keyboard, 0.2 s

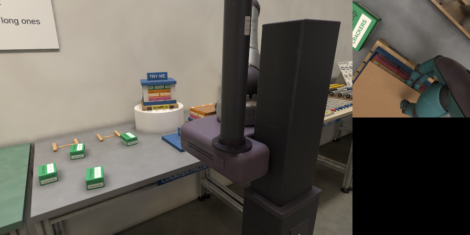R 228 334 1238, -46 44 77, 22 90 -38, 20, tips 15 30 124, 24 64 125, 6 64 125, -10 40 66, -21 39 60. Base. Camera 1275, -1 29 96, 100 3 0

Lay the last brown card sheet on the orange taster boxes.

> d7 r5 s9 q1
